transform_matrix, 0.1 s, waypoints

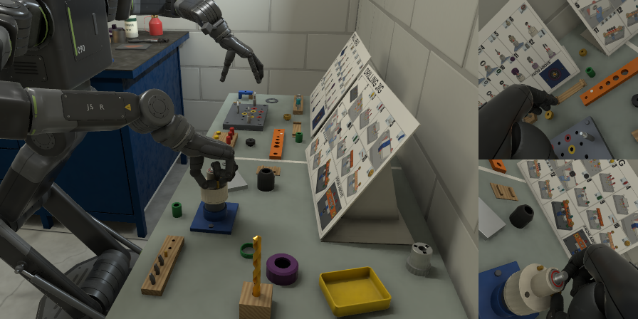R 453 -274 896, 18 -9 -98, 84 53 10, 0, tips 18 36 106, 19 55 109, 7 45 65, -10 42 58, -22 41 52. L 429 271 972, 0 0 -100, -100 0 0, 96, tips 15 12 123, 21 -106 124, 4 -106 125, -13 -107 122, -28 -104 102. Base. Camera 589 -980 1334, -12 88 -46, 99 13 -1
right matrix: -0.507 0.844 0.176 0.453 0.846 0.526 -0.087 -0.274 -0.166 0.104 -0.981 0.896; gripper: 0.000; thumb: 0.018 0.036 0.106; index: 0.019 0.055 0.109; middle: 0.007 0.045 0.065; ring: -0.010 0.042 0.058; little: -0.022 0.041 0.052
left matrix: 0.000 -1.000 -0.001 0.429 -1.000 0.000 0.000 0.271 0.000 0.001 -1.000 0.972; gripper: 0.096; thumb: 0.015 0.012 0.123; index: 0.021 -0.106 0.124; middle: 0.004 -0.106 0.125; ring: -0.013 -0.107 0.122; little: -0.028 -0.104 0.102
base: 0.000 0.000 0.000

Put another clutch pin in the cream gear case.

right matrix: -0.514 0.839 0.179 0.453 0.840 0.534 -0.095 -0.274 -0.175 0.101 -0.979 0.896; gripper: 0.004; thumb: 0.018 0.032 0.106; index: 0.019 0.059 0.108; ring: -0.010 0.041 0.058; little: -0.021 0.041 0.052
left matrix: 0.001 -1.000 -0.002 0.429 -1.000 -0.001 0.001 0.271 -0.001 0.002 -1.000 0.972
base: 0.001 0.000 0.000
